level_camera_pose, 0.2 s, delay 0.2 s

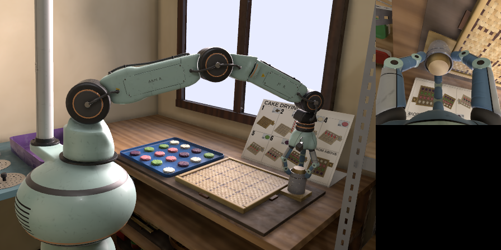R 398 445 1049, -1 100 0, -55 -1 83, 54, tips 0 -35 146, 31 18 146, -30 17 146. Base. Camera 1349, 1 26 96, 100 -2 0
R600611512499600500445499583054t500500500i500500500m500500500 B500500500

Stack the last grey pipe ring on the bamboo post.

R600612512499600501445499583061t500495500i504503500m496503500
